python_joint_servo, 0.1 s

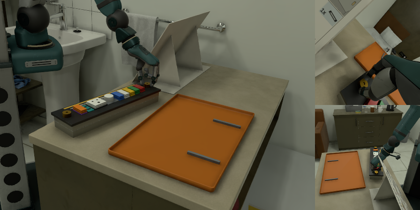R joints 48 17 132 -6 0, 381 -334 64, 0 0 -100, 67 -74 0, 9, tips 13 30 124, 17 63 125, 6 45 69. Torso joints 559. Base. Camera -96 -1274 475, 44 79 -43, 89 -46 6
arm.servo_j([0.838, 0.293, 2.305, -0.101, -0.004])
arm.gripper.move(0.009)
arm.move_thumb(0.013, 0.030, 0.124)
arm.move_index(0.017, 0.063, 0.125)
arm.move_middle(0.006, 0.045, 0.069)
torso.move(0.559)
base.move(0.000, 0.000, 0.000)

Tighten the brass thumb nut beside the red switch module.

arm.servo_j([0.838, 0.292, 2.305, -0.101, -0.004])
arm.gripper.move(0.000)
arm.move_thumb(0.016, 0.029, 0.124)
arm.move_index(0.015, 0.064, 0.125)
